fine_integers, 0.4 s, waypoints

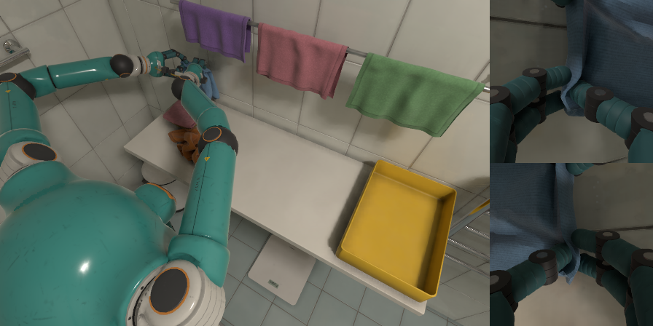R 655 298 1062, 80 48 -35, 39 3 92, 0, tips 0 -7 143, 12 8 146, -12 9 146. L 649 382 1060, 90 -24 -36, -38 -3 -93, 0, tips 0 7 143, 12 -8 145, -12 -10 146. Base. Camera 24 -377 1667, 48 37 -79, 58 -81 -2
65516,29816,106207,12796,18551,14238,0,0,-736,14347,1151,799,14561,-1151,918,14639,64920,38157,106048,-14290,16345,-12309,0,0,658,14287,1152,-810,14528,-1151,-964,14611,0,0,0

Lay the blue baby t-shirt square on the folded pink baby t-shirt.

65266,29724,102571,12794,18536,14239,0,0,379,13845,1152,-190,14130,-1151,-258,14131,64675,38105,102107,-14289,16331,-12303,0,0,-332,13774,1152,81,14137,-1151,141,14109,5,-13,-1
